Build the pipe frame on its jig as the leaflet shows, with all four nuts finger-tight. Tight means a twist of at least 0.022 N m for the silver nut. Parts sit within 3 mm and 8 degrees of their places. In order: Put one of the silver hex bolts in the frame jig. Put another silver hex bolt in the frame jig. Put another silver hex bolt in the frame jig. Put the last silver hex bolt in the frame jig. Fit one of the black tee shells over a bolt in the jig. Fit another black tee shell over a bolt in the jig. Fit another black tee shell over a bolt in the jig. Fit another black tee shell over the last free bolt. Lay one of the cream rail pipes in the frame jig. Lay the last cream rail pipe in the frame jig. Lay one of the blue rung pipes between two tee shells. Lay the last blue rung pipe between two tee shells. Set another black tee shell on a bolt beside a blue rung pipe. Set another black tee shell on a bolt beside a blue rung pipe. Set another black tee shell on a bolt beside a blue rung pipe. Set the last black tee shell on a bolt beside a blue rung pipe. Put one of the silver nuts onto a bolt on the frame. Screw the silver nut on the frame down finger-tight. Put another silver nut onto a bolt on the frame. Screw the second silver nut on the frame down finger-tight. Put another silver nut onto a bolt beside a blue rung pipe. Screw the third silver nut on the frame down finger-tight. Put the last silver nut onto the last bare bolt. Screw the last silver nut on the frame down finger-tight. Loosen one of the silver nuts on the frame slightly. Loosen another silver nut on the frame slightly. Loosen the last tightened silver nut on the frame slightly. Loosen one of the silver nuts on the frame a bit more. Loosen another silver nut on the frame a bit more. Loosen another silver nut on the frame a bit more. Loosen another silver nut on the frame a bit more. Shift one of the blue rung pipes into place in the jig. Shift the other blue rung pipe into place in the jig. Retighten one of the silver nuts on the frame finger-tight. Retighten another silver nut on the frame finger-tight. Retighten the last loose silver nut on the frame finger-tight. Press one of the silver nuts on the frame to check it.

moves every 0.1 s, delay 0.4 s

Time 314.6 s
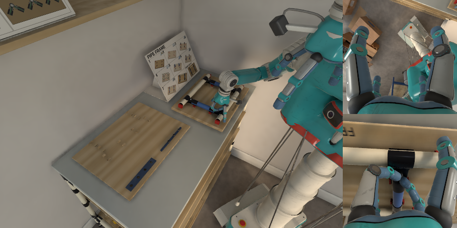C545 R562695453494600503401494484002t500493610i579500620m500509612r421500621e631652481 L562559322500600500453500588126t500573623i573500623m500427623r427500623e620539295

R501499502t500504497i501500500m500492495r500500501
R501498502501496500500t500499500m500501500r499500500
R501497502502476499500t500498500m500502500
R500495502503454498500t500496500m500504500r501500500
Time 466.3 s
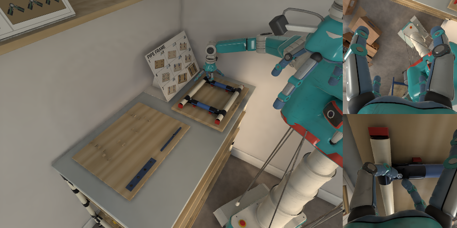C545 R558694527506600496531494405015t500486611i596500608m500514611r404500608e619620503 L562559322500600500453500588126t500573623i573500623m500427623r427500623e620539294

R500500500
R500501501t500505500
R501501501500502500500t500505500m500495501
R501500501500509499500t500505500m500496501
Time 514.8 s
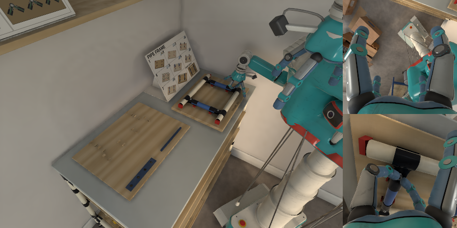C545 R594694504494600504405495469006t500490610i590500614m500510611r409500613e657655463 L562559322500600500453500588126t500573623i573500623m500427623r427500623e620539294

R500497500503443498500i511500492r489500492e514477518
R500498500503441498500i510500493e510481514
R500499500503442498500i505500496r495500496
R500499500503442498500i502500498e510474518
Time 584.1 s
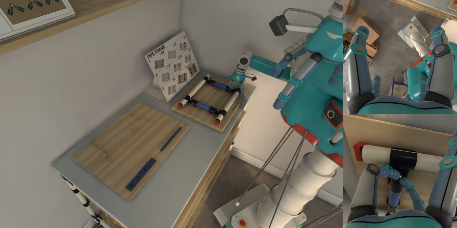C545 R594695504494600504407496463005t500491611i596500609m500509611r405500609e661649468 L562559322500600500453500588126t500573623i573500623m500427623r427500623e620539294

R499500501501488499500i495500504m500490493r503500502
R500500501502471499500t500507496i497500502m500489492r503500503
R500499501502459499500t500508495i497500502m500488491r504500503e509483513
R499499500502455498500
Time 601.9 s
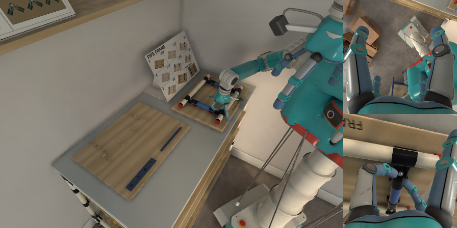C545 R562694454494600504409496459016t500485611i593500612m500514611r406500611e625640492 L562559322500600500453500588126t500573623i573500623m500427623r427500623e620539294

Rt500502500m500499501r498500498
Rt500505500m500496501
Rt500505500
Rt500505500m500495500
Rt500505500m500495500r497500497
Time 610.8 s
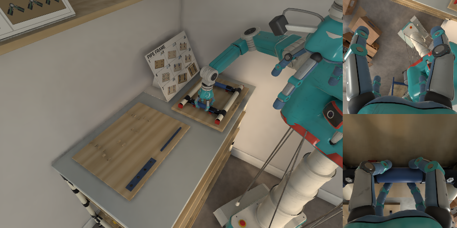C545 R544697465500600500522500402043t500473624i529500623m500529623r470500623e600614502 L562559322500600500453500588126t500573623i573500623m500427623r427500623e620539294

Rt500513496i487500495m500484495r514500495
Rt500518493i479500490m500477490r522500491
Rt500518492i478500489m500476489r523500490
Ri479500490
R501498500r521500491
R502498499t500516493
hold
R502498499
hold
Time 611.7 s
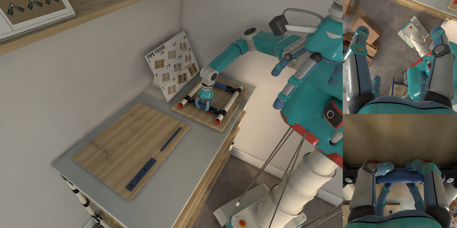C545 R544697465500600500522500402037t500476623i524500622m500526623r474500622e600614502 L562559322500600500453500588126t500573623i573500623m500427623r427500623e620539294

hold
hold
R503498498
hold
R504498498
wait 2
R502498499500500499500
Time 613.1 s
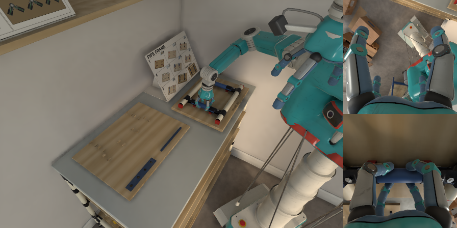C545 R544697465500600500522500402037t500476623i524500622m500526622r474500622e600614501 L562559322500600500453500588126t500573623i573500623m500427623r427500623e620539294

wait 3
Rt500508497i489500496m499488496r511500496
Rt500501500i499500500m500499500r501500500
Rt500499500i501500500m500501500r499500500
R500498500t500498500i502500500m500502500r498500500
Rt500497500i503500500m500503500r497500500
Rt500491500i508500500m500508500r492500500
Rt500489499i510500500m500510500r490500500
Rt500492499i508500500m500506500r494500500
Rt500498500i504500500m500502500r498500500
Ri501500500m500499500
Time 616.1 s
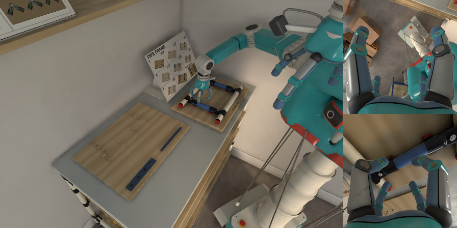C545 R538684468500600500470500405064t500461625i540500624m500539624r460500624e599610502 L562559322500600500453500588126t500573623i573500623m500427623r427500623e620539294

Rt500492498i515500489r485500491
Rr491500493
hold
R499498502500505500500t500509500m500492500
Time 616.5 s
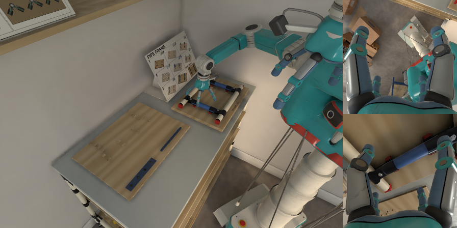C545 R538684468500600500470500405126t500431624i588500615m500570624r413500615e599610502 L562559322500600500453500588126t500573623i573500623m500427623r427500623e620539294

R496499504500514500500t500512500m500488500
R492499506499526499500t500511499
R488499508499537498500t500508499m500490499r499500500
R485499509500543497500t500506500m500490500
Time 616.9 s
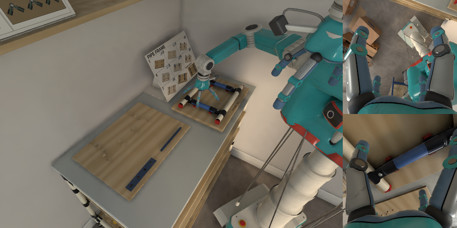C545 R538684469500600500467500405126t500430624i596500608m500571624r405500609e599611502 L562559322500600500453500588126t500573623i573500623m500427623r427500623e620539294

R485499510500545497500t500505500m500489500
R485501510500545497500t500505500m500489500
R486505510500544497500t500506500m500489499
R490510508501534498500t500507500m500489496
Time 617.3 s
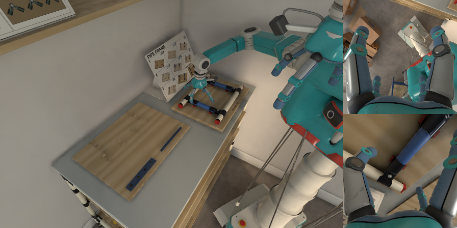C545 R533684472503600499425501434100t500443623i596500608m500556623r403500608e596615500 L562559322500600500453500588126t500573623i573500623m500427623r427500623e620539294

R495516504501518499500t500508500m500488492
R498515501500506500500t500508500m500487489
R500506500500502500500t500508497m500488491
Rt500508494m500489495
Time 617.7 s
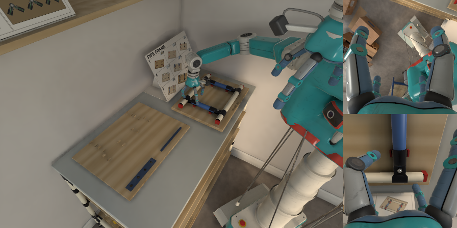C545 R527687476506600496401505490080t500450623i596500608m500543622r404500608e592620497 L562559322500600500453500588126t500573623i573500623m500427623r427500623e620539294

Rt500510491m500489498
Rt500512491m500487500
Rt500511494m500489500
R500499500t500508497m500495500
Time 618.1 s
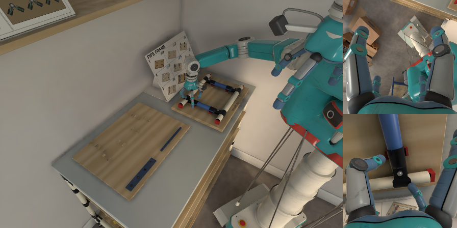C545 R526691476506600496400506497054t500460620i596500608m500528612r404500608e592623496 L562559322500600500453500588126t500573623i573500623m500427623r427500623e620539294

Rt500505499m500496500
Rt500504499
Rt500504500m500498500
Rt500507500
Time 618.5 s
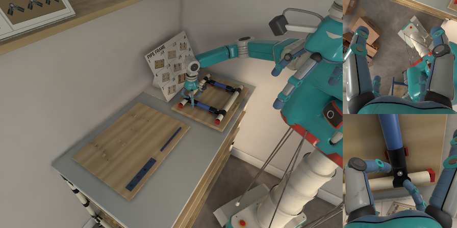C545 R526691476506600496400506497029t500474612i596500608m500516612r404500608e592623496 L562559322500600500453500588126t500573623i573500623m500427623r427500623e620539294

hold
Rt500505500
R500500501t500500499m500499499
R500507502t500503497i498500502m500494496r501500501
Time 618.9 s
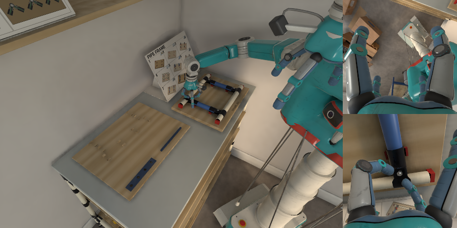C545 R526691476506600496400506497022t500479611i596500608m500514612r404500608e592623496 L562559322500600500453500588126t500573623i573500623m500427623r427500623e620539294

R499511502500501500500t500501500i500500501m500500499r501500500
R499506501t500503499i499500501m500497498r501500501
R500500500t500501502m500503502r500500499
R501500500t500499501i500500499m500502501
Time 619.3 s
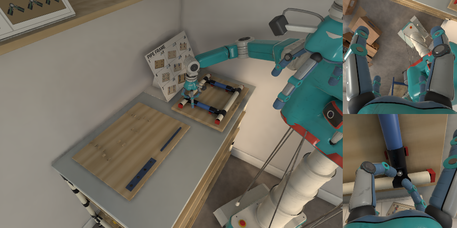C545 R526693476506600496400506497016t500483610i596500608m500513610r404500608e592624496 L562559322500600500453500588126t500573623i573500623m500427623r427500623e620539294

Rt500501499i501500499m500498499r499500499
Rt500504498i499500500m500492496r501500501
Rt500509495i498500502m500486491r503500502
Rt500510494i496500503m500485489r504500503
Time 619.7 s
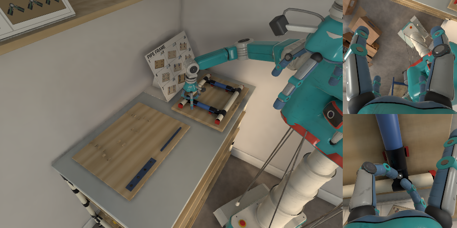C545 R526695476506600496400506497012t500486610i593500612m500511609r407500611e591625495 L562559322500600500453500588126t500573623i573500623m500427623r427500623e620539294

R500498501500499500500t500508496i497500502m500489493r505500504
R500498500500498500500t500508496i496500502m500490493r506500504
R500498500500498500500t500500505i508500493m500502507r493500494
R500498500499492501500t500500504m500501505
R501499500498475501500t500501503m500500504
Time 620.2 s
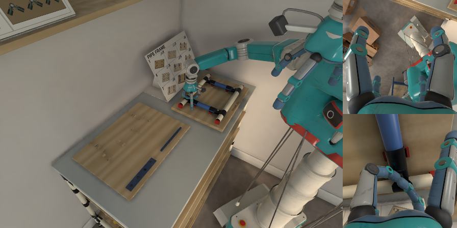C545 R526695476506600496400506497000t500492606i589500615m500502604r410500614e591625495 L562559322500600500453500588126t500573623i573500623m500427623r427500623e620539294

R501500501498460501500t500503502
R501501501498454502500
R501501500497453502500t500501500m500499500
R501502500497453501500t500505496i498500502m500490493r503500502
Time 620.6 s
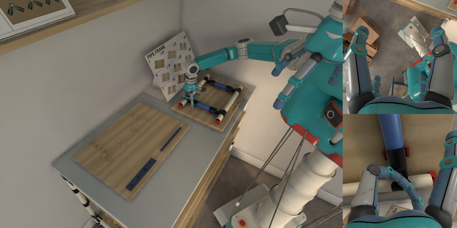C545 R526694476506600496401505486000t500493610i594500610m500503610r406500611e591624495 L562559322500600500453500588126t500573623i573500623m500427623r427500623e620539294

R501502501497453501500t500510492i497500503m500484486r505500504
R501501501497453502500t500512489i495500504m500481482r505500504
R501501501497453502500t500512490i495500504r505500504
R501501500497453502500i495500504m500482483r505500504
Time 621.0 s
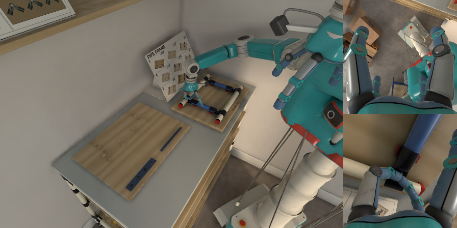C545 R526694476506600496432501426000t500494611i596500609m500504611r404500609e590621496 L562559322500600500453500588126t500573623i573500623m500427623r427500623e620539294

R501500500498459501500i495500504r506500504
R502500501499477501500i494500504r506500504
Ri494500504r506500504
R501501501500499500500i494500504r506500503
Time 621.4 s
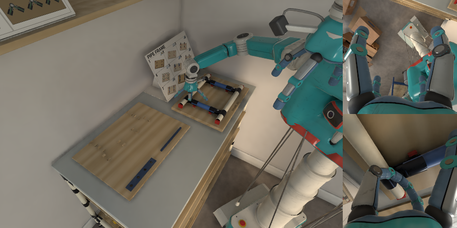C545 R526694476506600496497496400000t500495610i591500613m500503610r410500613e589618497 L562559322500600500453500588126t500573623i573500623m500427623r427500623e620539294

Ri494500503r506500503
Ri495500503r506500503
Rt500511491i498500501m500483484
R501500500t500505495i505500497m500490491r496500498
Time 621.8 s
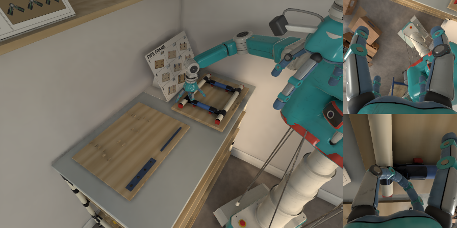C545 R526694476505600496526495404000t500495610i585500617m500503610r416500618e589617497 L562559322500600500453500588126t500573623i573500623m500427623r427500623e620539294

Rt500496500i511500493m500503499r489500493
R501499501t500491501i514500490m500511501r485500491
Rt500492502m500511502r486500491
Ri508500494r491500493
Rm500505502
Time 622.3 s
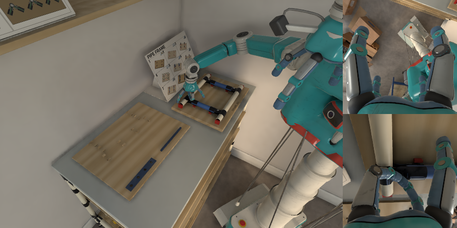C545 R526694476506600496526495404000t500495609i582500619m500503609r420500620e589617497 L562559322500600500453500588126t500573623i573500623m500427623r427500623e620539294

Rr497500498
Rr498500498
R501498500500507500500m500502501r497500497
R501497499502528499500
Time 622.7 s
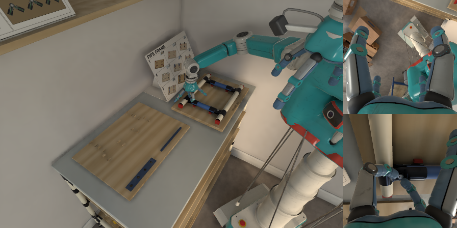C545 R526695477506600496526495404013t500486611i595500609m500513610r406500611e589617497 L562559322500600500453500588126t500573623i573500623m500427623r427500623e620539294

R501497499503548498500m500501500r499500499
R500498499503555498500
R501498500503556498500
R501498501503557498500m500499500
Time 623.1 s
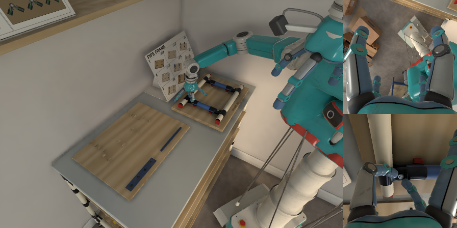C545 R526694477506600496516495401015t500486611i597500608m500514611r404500609e589618497 L562559322500600500453500588126t500573623i573500623m500427623r427500623e620539294

R500499500503557498500
R500500500503557497500
R500500500503549498500
R500500500502528499500
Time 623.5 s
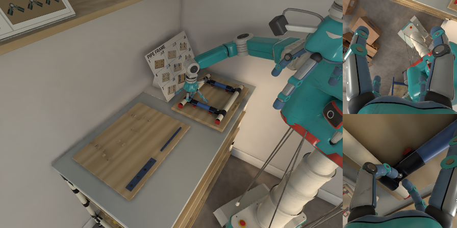C545 R526694476506600496438501422015t500486611i597500608m500515611r404500608e590621496 L562559322500600500453500588126t500573623i573500623m500427623r427500623e620539294

hold
hold
Rt500501501m500499500
R501501500t500504500m500495500
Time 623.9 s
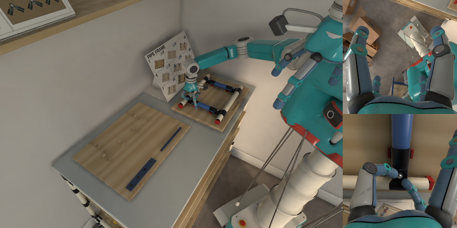C545 R526694476506600497401505487014t500486611i597500608m500514611r404500608e591624495 L562559322500600500453500588126t500573623i573500623m500427623r427500623e620539294

R501501500500499500500
R501501500500498500500t500504501m500495500
R501500500500497500500t500504501m500495500
R501500500499494500500t500504501m500495500
R501500500498478501500t500499500m500499499
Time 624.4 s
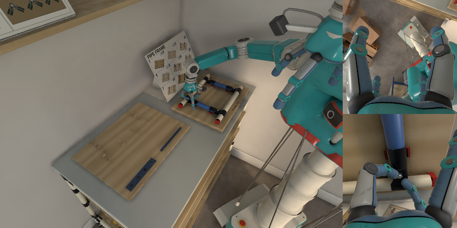C545 R526694476506600496401506490009t500489610i597500608m500512611r404500608e591624495 L562559322500600500453500588126t500573623i573500623m500427623r427500623e620539294

R501501500498462502500t500503497i498500502m500493494r502500502
R501501500498454502500t500506495i496500504m500488490r505500504
R500500500497452501500t500509494i495500504m500485488r505500504
R500500501497452501500i494500505r505500504
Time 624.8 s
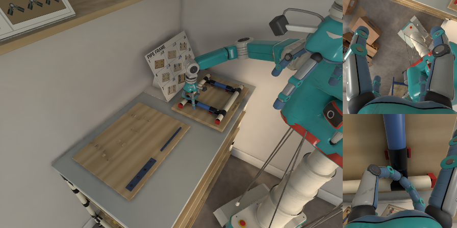C545 R526694476506600496402505481003t500493611i597500608m500509612r404500608e591623496 L562559322500600500453500588126t500573623i573500623m500427623r427500623e620539294

R500500501497453502500i495500504r505500504
R500500501497453502500t500508494i495500504m500485487r505500504
R500500500497452502500i495500504r506500504
R500500500497452502500i496500503r506500504
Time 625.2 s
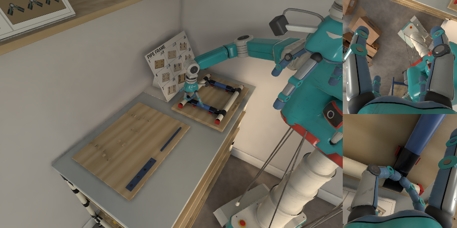C545 R526695476506600496436501423003t500493610i592500612m500509611r408500612e590620496 L562559322500600500453500588126t500573623i573500623m500427623r427500623e620539294

R500500500498456502500r506500504
R500500500499472501500r506500503
hold
Rr504500502
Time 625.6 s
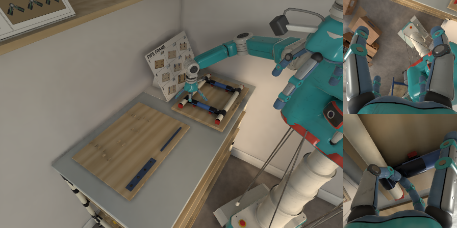C545 R526695476506600496501496400003t500493610i587500616m500509612r414500616e589618497 L562559322500600500453500588126t500573623i573500623m500427623r427500623e620539294

Rr505500502
Rt500506496m500488491r503500501
Rt500502499m500496497r499500500
R501499501500500500500t500499500m500501500r497500499
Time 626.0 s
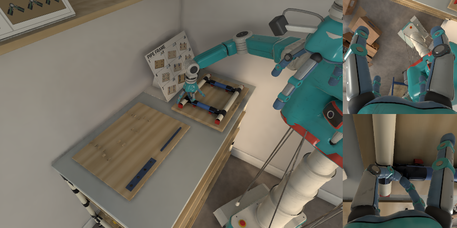C545 R526695476506600497533495406002t500493610i585500617m500509611r421500620e588617497 L562559322500600500453500588126t500573623i573500623m500427623r427500623e620539294

Rt500498500m500502500
R502498500t500496500m500504500
Rt500495500m500505500
R501498500t500495501m500506501
Rm500506501
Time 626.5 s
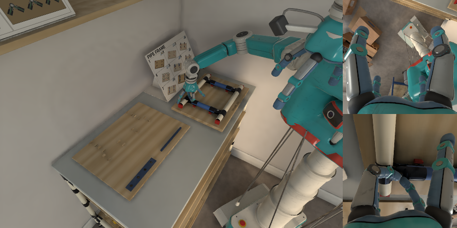C545 R526695476506600497533495406003t500492610i585500617m500509611r421500620e588617497 L562559322500600500453500588126t500573623i573500623m500427623r427500623e620539294

Rm500506502
Rm500506502
hold
R501498500500504500500t500501500m500504502
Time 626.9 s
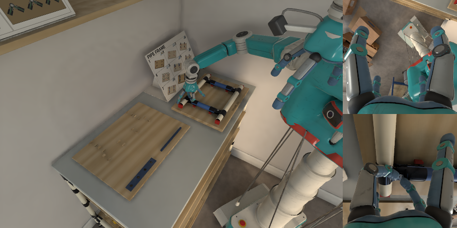C545 R526695476506600497533495406009t500488610i585500617m500511610r421500620e588617497 L562559322500600500453500588126t500573623i573500623m500427623r427500623e620539294

R501497501501524499500
R501497501502545498500
R501497501503554498500i504500497m500499500r494500496
R501498501504556498500t500499500i507500495m500497499r489500493
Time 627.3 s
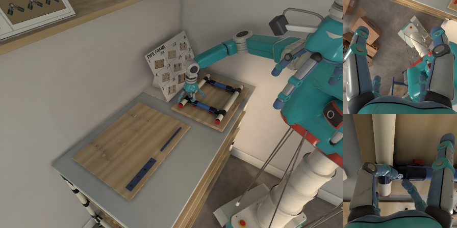C545 R526694476506600497532495405015t500486610i585500617m500515611r421500620e589617497 L562559322500600500453500588126t500573623i573500623m500427623r427500623e620539294

R501498500503556498500i507500495r489500493
R500498499503556498500i505500496r490500493
R500499500503556498500t500499501i504500497r492500494
R500499501503556498500i503500497e504512497
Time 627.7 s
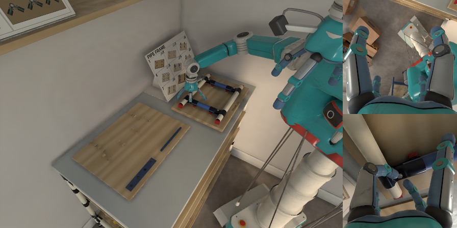C545 R526694476506600496467498406016t500487610i586500617m500517612r418500619e590619497 L562559322500600500453500588126t500573623i573500623m500427623r427500623e620539294

R501499501503556497500i506500495
R501500500503552498500i503500497
R500500500502533499500i503500497r499500499
Ri502500498
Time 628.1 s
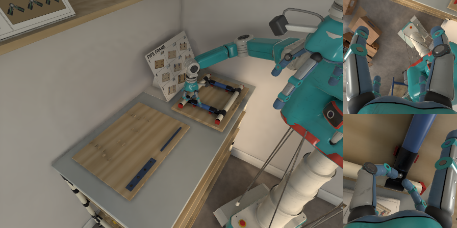C545 R526694476506600496407504463015t500486611i591500613m500515611r406500611e591623496 L562559322500600500453500588126t500573623i573500623m500427623r427500623e620539294

hold
hold
R500500499t500504500i501500499m500495500
R500501499
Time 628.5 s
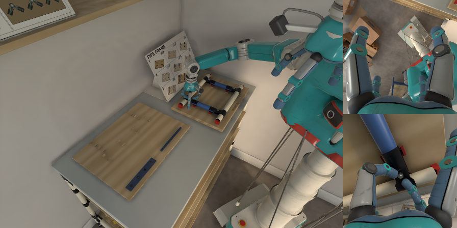C545 R526694477506600496403507523015t500486611i594500610m500514611r404500609e592626495 L562559322500600500453500588126t500573623i573500623m500427623r427500623e620539294

R500501500500499500500t500504501m500495500
R501501500500498500500t500504501m500495500
R501501500500497500500t500504501m500495500
R501500500500494500500t500504501m500495500
R501500500499479500500t500499500m500498498
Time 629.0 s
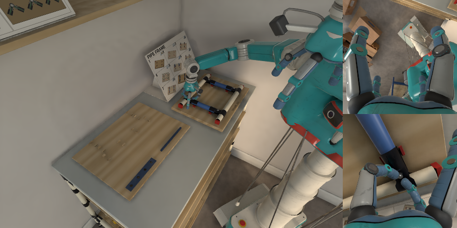C545 R526694476506600496403506523008t500490610i596500609m500511611r404500608e592626495 L562559322500600500453500588126t500573623i573500623m500427623r427500623e620539294

R501501500498462501500t500502497i498500502m500493494r502500502
R501501500497454502500i496500503r504500504
R501500501497453502500t500504498i496500504m500493495
R501500501497452501500i495500504
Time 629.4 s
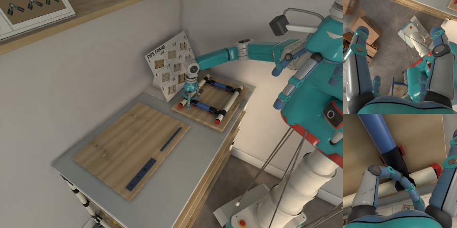C545 R526694476506600496401506515002t500493611i596500608m500509613r404500608e592625495 L562559322500600500453500588126t500573623i573500623m500427623r427500623e620539294

R501500500497452501500i495500504
R502499501497453502500i497500502m500493496r501500501
R502499501497453502500t500501500i497500502m500493496r502500502
R502499501498453502500t500502499i496500503m500492494
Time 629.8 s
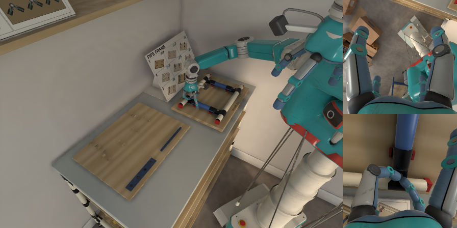C545 R526695476506600496414503450000t500495609i593500611m500508611r407500611e590622496 L562559322500600500453500588126t500573623i573500623m500427623r427500623e620539294

R501499502498456502500i495500503m500491494r503500502
R501499502499473501500t500503498i495500503m500490493
Rt500503498m500489492r503500502
R501499502500498500500t500504498i496500502r505500503
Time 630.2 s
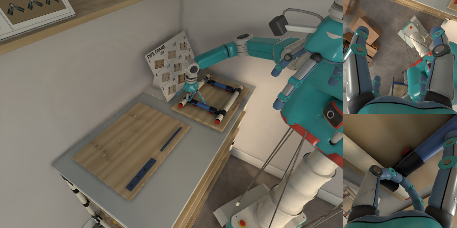C545 R526695476506600496468498405000t500496608i589500614m500507611r408500613e589619497 L562559322500600500453500588126t500573623i573500623m500427623r427500623e620539294

Rt500504497i496500502m500488491r506500504
Rt500505497i495500503m500487490r506500504
Rr505500503
Rt500501498i502500499m500492493r499500499
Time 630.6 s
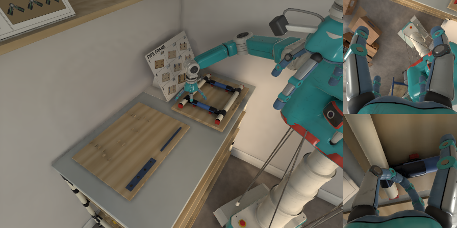C545 R526695476506600496500496400000t500497608i584500618m500506611r412500615e589618497 L562559322500600500453500588126t500573623i573500623m500427623r427500623e620539294

R501498502t500494501i511500493m500501498r491500494
Rt500489503i514500491m500507500r486500490
Rm500508501r489500492
Rt500493502i509500493m500507501r493500494
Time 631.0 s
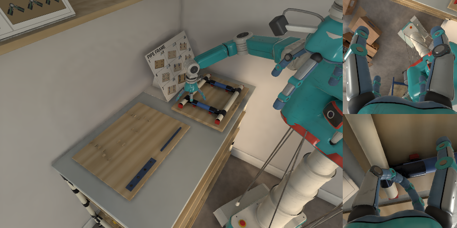C545 R526695476506600496501496400000t500497608i579500620m500506611r418500619e589618497 L562559322500600500453500588126t500573623i573500623m500427623r427500623e620539294

Rm500504501
R500498500t500499500r499500499
Rr498500498
R501496500
